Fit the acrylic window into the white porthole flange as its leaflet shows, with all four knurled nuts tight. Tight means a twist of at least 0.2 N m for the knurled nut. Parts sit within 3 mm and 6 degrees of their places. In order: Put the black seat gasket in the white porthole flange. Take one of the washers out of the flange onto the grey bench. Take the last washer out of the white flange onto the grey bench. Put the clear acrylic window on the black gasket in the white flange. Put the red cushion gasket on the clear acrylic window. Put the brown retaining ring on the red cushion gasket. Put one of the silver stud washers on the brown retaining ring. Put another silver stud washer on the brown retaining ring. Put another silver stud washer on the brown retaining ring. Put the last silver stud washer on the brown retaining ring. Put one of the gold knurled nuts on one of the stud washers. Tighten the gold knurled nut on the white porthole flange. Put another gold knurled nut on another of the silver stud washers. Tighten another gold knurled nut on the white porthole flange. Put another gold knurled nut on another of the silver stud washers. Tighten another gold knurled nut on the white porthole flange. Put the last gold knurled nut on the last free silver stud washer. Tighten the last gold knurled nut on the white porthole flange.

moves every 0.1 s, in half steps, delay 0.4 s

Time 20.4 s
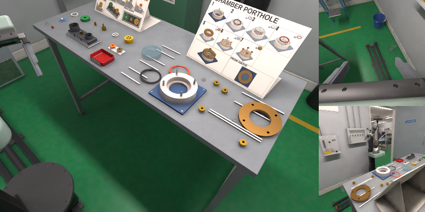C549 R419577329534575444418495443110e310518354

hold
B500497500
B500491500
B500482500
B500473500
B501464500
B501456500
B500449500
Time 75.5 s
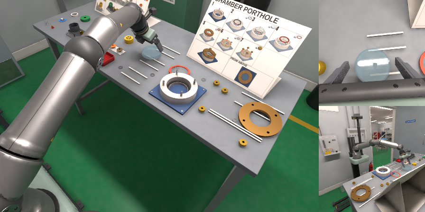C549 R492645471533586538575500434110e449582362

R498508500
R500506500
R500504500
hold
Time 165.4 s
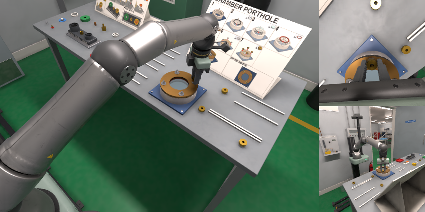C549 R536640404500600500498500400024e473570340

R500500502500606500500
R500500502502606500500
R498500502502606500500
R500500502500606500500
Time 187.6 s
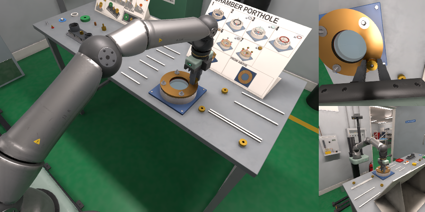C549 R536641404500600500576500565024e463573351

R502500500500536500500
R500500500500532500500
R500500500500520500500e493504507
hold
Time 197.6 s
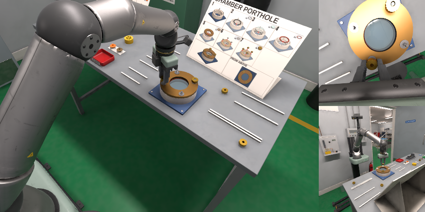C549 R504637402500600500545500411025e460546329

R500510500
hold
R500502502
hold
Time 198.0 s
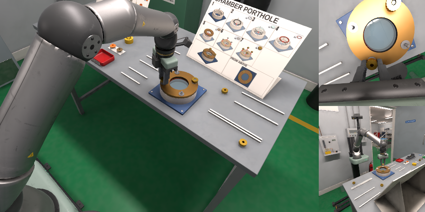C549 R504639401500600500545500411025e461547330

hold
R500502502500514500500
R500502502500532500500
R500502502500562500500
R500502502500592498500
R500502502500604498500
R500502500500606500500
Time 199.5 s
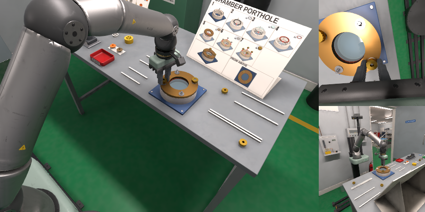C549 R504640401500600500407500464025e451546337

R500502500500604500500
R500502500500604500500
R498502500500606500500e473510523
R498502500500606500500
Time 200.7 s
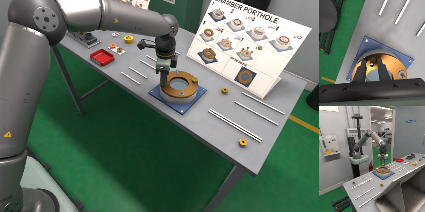C549 R504640401500600500537500593025e437551349

R498504500500606500500
R500502500500598500500
R500502502500560500500
hold
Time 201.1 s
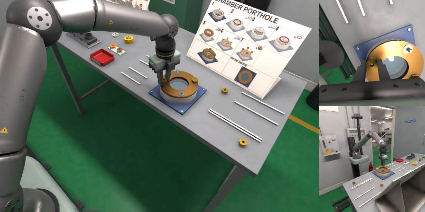C549 R504640401500600500593500537025e432555353

hold
R500502502500500500500
hold
hold
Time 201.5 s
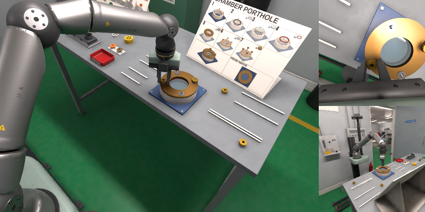C549 R504640401500600500598500481025e430557356

R500500500500500500500
hold
hold
hold
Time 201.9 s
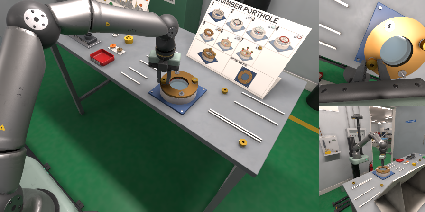C549 R504640401500600500598500480025e430557356

R500502500500484500514
R500502502500466500509
R500502500500436500500
R500500500500408500500
R500500500500398500500
R500500500500396500500
R500498500500394500500
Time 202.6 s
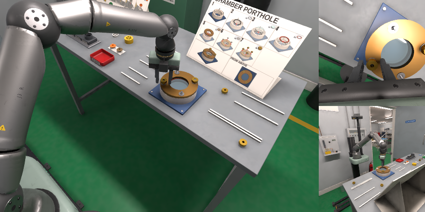C549 R504640402500600500600500508034e432556354

R500500500500394500500e518488485
R500500500500394500500
R500500500500396500500
R502498500500394500500
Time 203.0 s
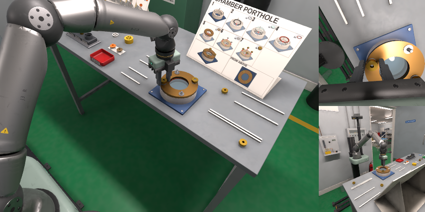C549 R504640401500600500572500570034e436552350

R500500500500394500500
R500500500500396500500
R500500500498396500500
R500500500498394500500
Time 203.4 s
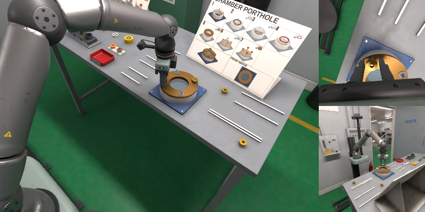C549 R504640401500600500499500600034e440549346

R500500500500394500500e518496487
R500500500500396500500
R500500500500396500500
R500500500500394500500
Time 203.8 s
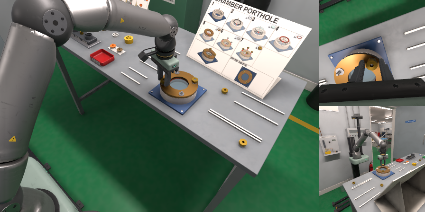C549 R504640402500600500427501568034e446547342

R500500500500394500500
R500500500500394500500
R500500500500394500500
R500500500498396500500
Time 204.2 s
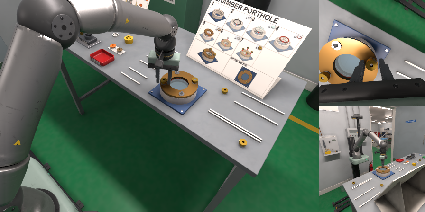C549 R504640401500600500400500495034e450546338

R500500500498396500500
R500500500500394500500
R500500500500394500500e516500487
R500500500500396500500
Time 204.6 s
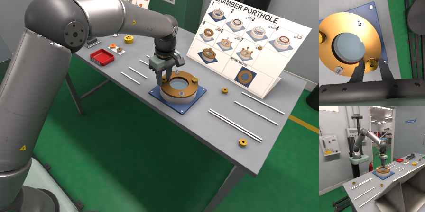C549 R504640401500600500435500424034e455546334

R500500500500402500500
R500500498500440500500
R498500500500480500500
hold
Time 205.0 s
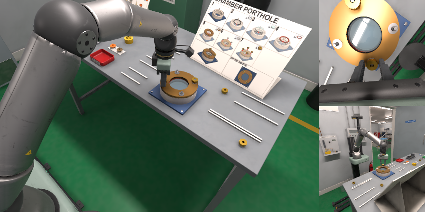C549 R504640402500600500510500401034e460547331

hold
hold
hold
R500500500500514500478
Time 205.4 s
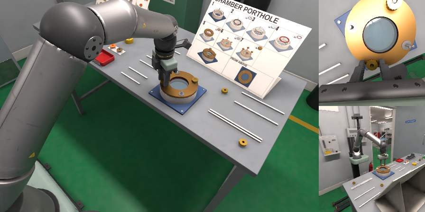C549 R504640401501600500546499411034e461547329

R500500500500532500500
R500500502500562500500
R500500502500592500500
R500500502502604500500
R500500500502606500500
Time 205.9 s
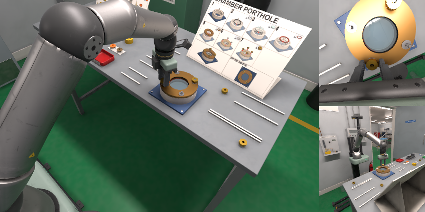C549 R504640401501600500539499408025e461547330

R500500500500606500500
R500500500500606500500
R500500500500606500500
R500500500500606500500e473502521
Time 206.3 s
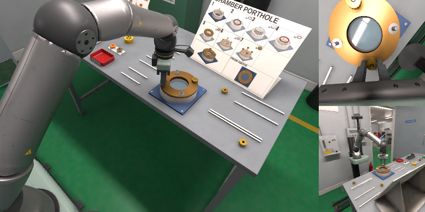C549 R504640401500600500472500404024e456546333

R500500500500604500500
R500500500500604500500
R500500500500606500500
R500500500500606500500
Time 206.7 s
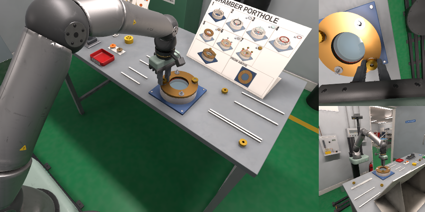C549 R504640401500600500411500454024e451546337

R500500500500606500500
R500500500500606500500
R498500500500606500500
R498500500500606500500e471508521
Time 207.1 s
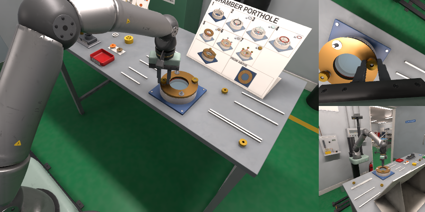C549 R504640401500600500405500533024e447547341

R498500500500606500500
R498502500500604500500
R498502500500604500500
R498502500500606500500
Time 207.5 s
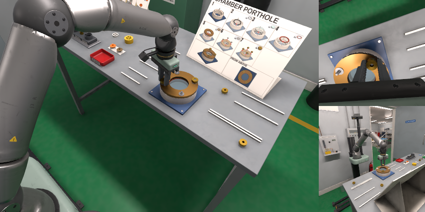C549 R504640401500600500459500591024e442549345

R498502500500606500500
R498502500500604500500
R498502500500604498500
R498502502500606498500e473520523
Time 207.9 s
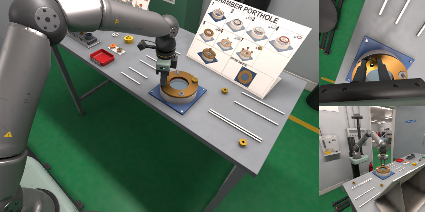C549 R504640401500600500546500589024e437551349

R498502502500606500500
R498502502500598500500
R500502502500562500500
hold
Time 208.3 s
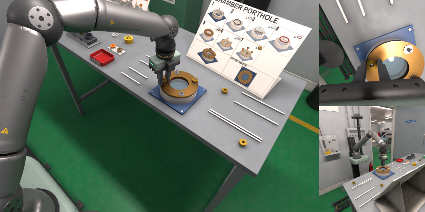C549 R504640401500600500596500528024e433555353

hold
hold
R500500500500500500500
hold
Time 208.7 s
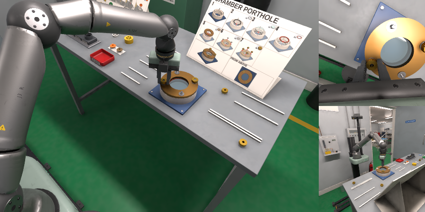C549 R504640401500600500598500481024e430557356

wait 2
R500500502500484500515
R500502502500466500510
R500502500500438500500
R500500498500410500500
R500498500500396500500
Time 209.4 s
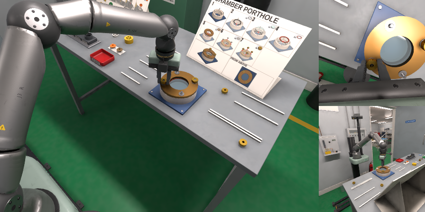C549 R504640402500600500599500485040e431557355

R500500500500394500500
R500500500500394500500
R500500500500394500500e518488485
R502498500500396500500
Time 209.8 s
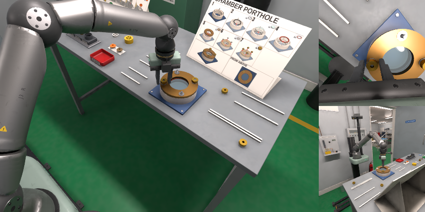C549 R504640401500600499593500536034e434553352

R500500500500396500500
R500500500500394500500
R500500500500394500500
R500500500498394500500
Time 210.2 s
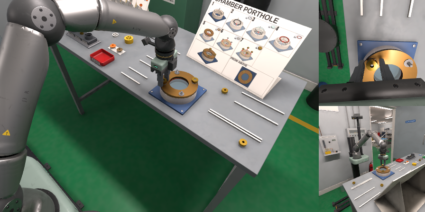C549 R504640402501600500529500596034e438550348

R500498500498396500500
R500498500500396500500
R500500500500394502500e518496487
R500502500500394500500
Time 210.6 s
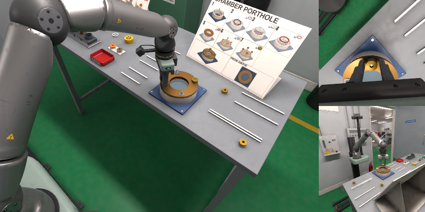C549 R504641401500600500460500591034e443548344

R500502500500396500500
R500498500500396500500
R500498500500394500500
R500500500500394500500
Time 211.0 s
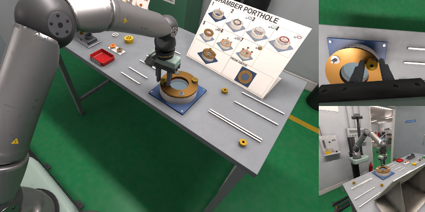C549 R504640401500600500406500534034e447547340

R500500500500394500500
R500500500500396500500
R500500500500396500500
R500500500500394500500
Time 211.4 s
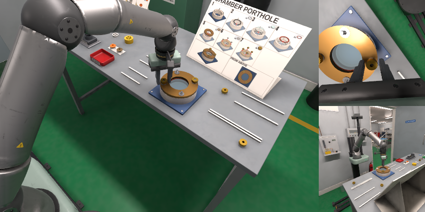C549 R504640401500600500411500455034e453546336

R500500500500394500500
R500500500500396500500
R500500500500402500500
R500500500500440500500e505502495
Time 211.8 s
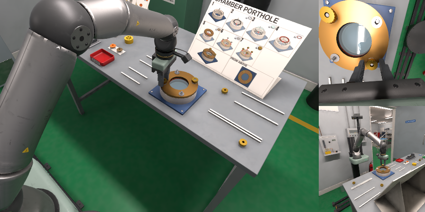C549 R504640401500600500470500405034e458546332

R500500500500480500500
hold
hold
hold
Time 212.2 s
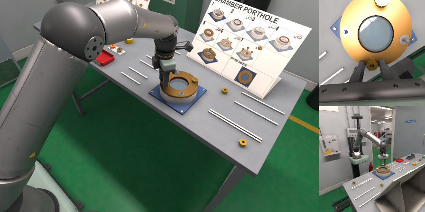C549 R504640401500600500542500409034e462547329

hold
R500502500500514500478
R500502500500532500500
R500500500500562500500
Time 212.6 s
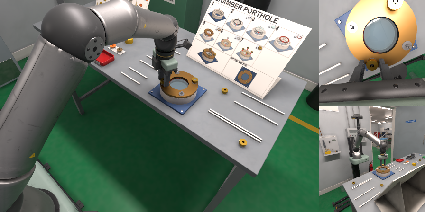C549 R504640401500600500545500411034e462547330

R500500500500590500500
R500500500500604500500
R498500500500606500500
R498500500500606498500
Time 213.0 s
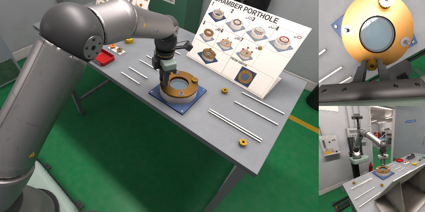C549 R504640401500600500521500402024e460547331

R500500500500606500500
R500500500500604500500
R500500500500606500500
R500500502500606500500
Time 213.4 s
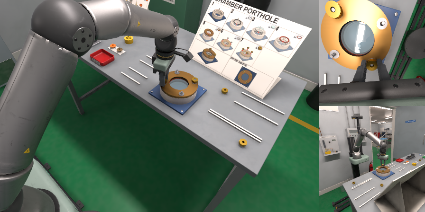C549 R504640401500600500436500423024e455546334

R500500502500606500500
R500500502500606500500e471504521
R500500502500604500500
R500500502500604500500
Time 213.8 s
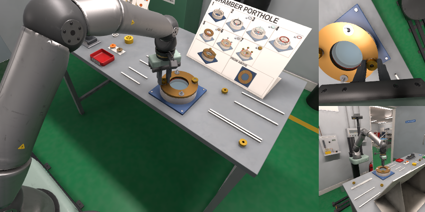C549 R504640401500600500401500483024e451546337

R500500502500606500500
R500500500500606500500
R500500500500604498500
R500500500500604500500
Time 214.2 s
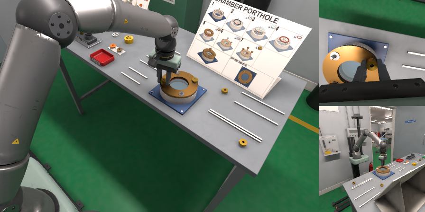C549 R504640401500600500419500559024e446547342

R500500500500606500500
R500500500500606500500
R500500500500606500500e473514523
R500500500500606500500
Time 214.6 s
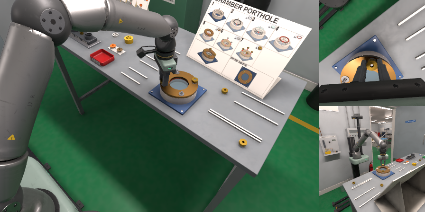C549 R504640401500600500487500599024e441549346

R500500500500606498500
R500500500500606498500
R500502500500604500500
R500502500500604500500
